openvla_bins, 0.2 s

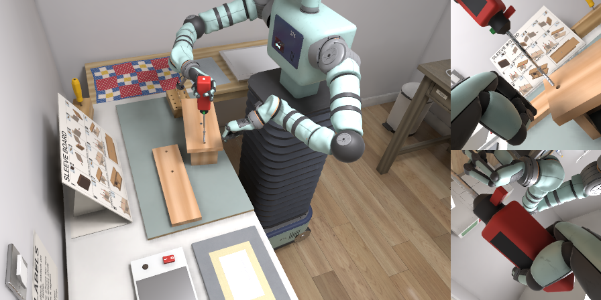R -70 -167 1096, -7 73 -68, 100 7 -3, 18, tips 11 26 102, 16 67 109, 3 46 104. L 5 -34 1237, -41 67 62, 86 4 51, 0, tips 18 -37 68, 14 -40 105, 6 -36 63. Base. Camera 1867, 5 -71 -70

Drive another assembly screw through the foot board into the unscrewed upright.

128 127 129 128 128 128 10 128 128 128 128 128 128 128 128 128 128 128 128 128 128 128 0 128 128 128 128 128 128 128 128 128 128 128 128
